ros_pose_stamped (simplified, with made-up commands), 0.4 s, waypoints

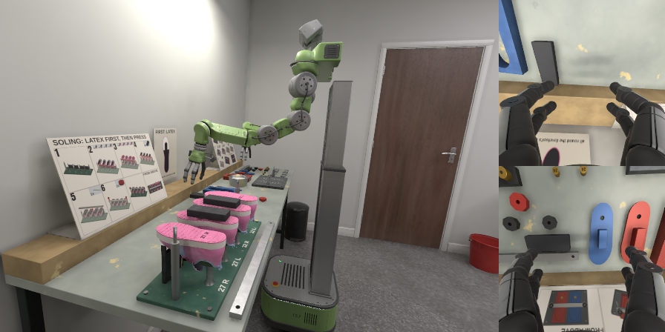R 524 -460 930, 0 0 -100, 1 100 0, 126, tips 19 -74 146, 18 74 147, -18 74 147, -18 -74 147. L 568 374 933, 21 1 -98, -4 100 0, 83, tips 18 49 146, 18 -49 146, -18 -49 146, -18 50 146. Base. Camera 36 1390 1219, 23 -95 -18, -97 -25 5
right_pose: {position: {x: 0.5240, y: -0.4596, z: 0.9301}, orientation: {x: 0.005, y: 1.000, z: 0.001, w: 0.001}}
right_gripper: {position: 0.1261}
right_thumb: {thumb_x: 0.0188, thumb_y: -0.0743, thumb_z: 0.1461}
right_index: {index_x: 0.0184, index_y: 0.0738, index_z: 0.1466}
right_middle: {middle_x: -0.0184, middle_y: 0.0736, middle_z: 0.1466}
right_ring: {ring_x: -0.0184, ring_y: -0.0739, ring_z: 0.1466}
left_pose: {position: {x: 0.5682, y: 0.3745, z: 0.9330}, orientation: {x: -0.019, y: 0.994, z: 0.002, w: 0.104}}
left_gripper: {position: 0.0829}
left_thumb: {thumb_x: 0.0183, thumb_y: 0.0494, thumb_z: 0.1464}
left_index: {index_x: 0.0184, index_y: -0.0495, index_z: 0.1464}
left_middle: {middle_x: -0.0184, middle_y: -0.0495, middle_z: 0.1464}
left_ring: {ring_x: -0.0184, ring_y: 0.0496, ring_z: 0.1464}
base: {forward: 0.0000, left: 0.0000, turn_left: 0.000}

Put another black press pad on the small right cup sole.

right_pose: {position: {x: 0.5237, y: -0.4594, z: 0.9303}, orientation: {x: 0.005, y: 1.000, z: 0.000, w: 0.001}}
right_thumb: {thumb_x: 0.0188, thumb_y: -0.0745, thumb_z: 0.1460}
right_index: {index_x: 0.0184, index_y: 0.0738, index_z: 0.1472}
right_middle: {middle_x: -0.0184, middle_y: 0.0739, middle_z: 0.1471}
right_ring: {ring_x: -0.0184, ring_y: -0.0742, ring_z: 0.1472}
left_pose: {position: {x: 0.5678, y: 0.3747, z: 0.9332}, orientation: {x: -0.019, y: 0.994, z: 0.001, w: 0.105}}
left_gripper: {position: 0.0830}
left_thumb: {thumb_x: 0.0183, thumb_y: 0.0496, thumb_z: 0.1464}
left_index: {index_x: 0.0184, index_y: -0.0490, index_z: 0.1463}
left_middle: {middle_x: -0.0184, middle_y: -0.0498, middle_z: 0.1464}
left_ring: {ring_x: -0.0184, ring_y: 0.0500, ring_z: 0.1464}
base: {forward: 0.0009, left: -0.0787, turn_left: 0.000}
